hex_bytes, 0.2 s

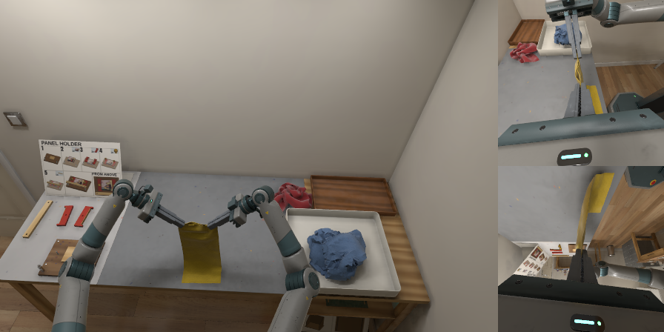R -133 1081 755, -77 63 -6, -4 -14 -99, 3. L -257 1081 761, 76 63 -13, -5 -14 -99, 3. Base. Camera 1349, 1 70 71, 100 -2 0

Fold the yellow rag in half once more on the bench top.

8057EC803800800800FFE7EF7EB80B800800800FFF800800800
